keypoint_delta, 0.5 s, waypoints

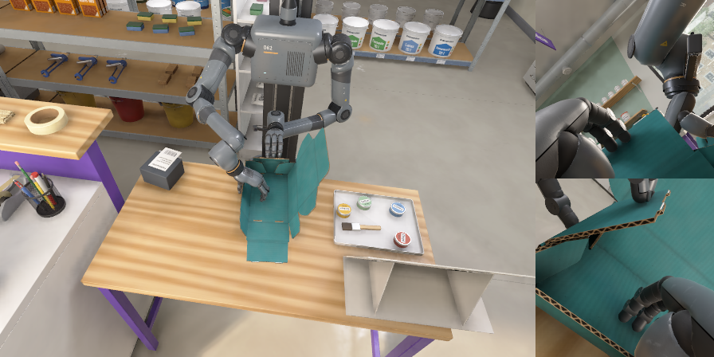R -29 932 794, -3 100 -1, 100 3 -6, 67, tips 17 4 124, 27 88 125, 6 89 124, -16 88 121. L 39 853 903, -3 52 -85, 1 85 52, 70, tips 17 -3 124, 27 -90 125, 6 -91 125, -16 -90 121. Base. Camera 1752, 3 73 68, 100 -3 0

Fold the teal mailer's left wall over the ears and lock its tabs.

R501506500502498501493500501t500502499i500500500m500502501r500499500 L499483475501533551500551513t500499500i500500500m500501499r500500500 B500500500
